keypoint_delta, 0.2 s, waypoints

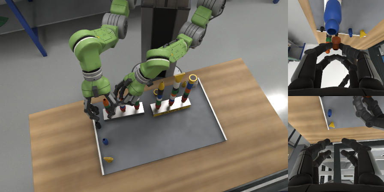R -140 701 279, 10 86 -50, 98 0 21, 29, tips 18 -22 147, 18 22 147, -18 22 146, -18 -22 147. L -94 783 373, -59 77 -25, 39 0 -92, 9, tips 18 11 144, 18 -13 145, -18 -4 145, -18 4 145. Base. Camera 992, 1 89 45, 100 -1 0

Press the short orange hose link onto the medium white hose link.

R501500500495499500504499502t500499500i500500500m500500500r500500500 L501504500496499507503499491t501475487i499541471m500538470r500461470 B500500500
